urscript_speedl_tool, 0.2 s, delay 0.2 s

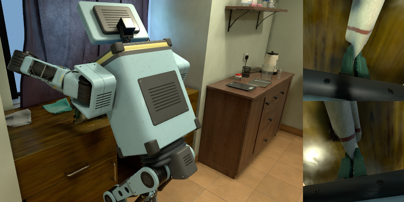R -251 587 1420, -24 94 23, -69 -34 64, 4. L -413 586 1253, -24 94 23, 69 34 -64, 5. Base. Camera 1399, 1 36 93, 100 -4 0

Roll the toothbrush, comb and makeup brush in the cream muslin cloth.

speedl(in_tool([-0.008, -0.045, 0.007, 0.14, 0.02, 0.01]), a=5) # right
rq_move(245) # right
speedl(in_tool([-0.002, 0.049, 0.010, -0.12, -0.01, 0.01]), a=5) # left
rq_move(244) # left
set_base([0.000, 0.000, 0.00])
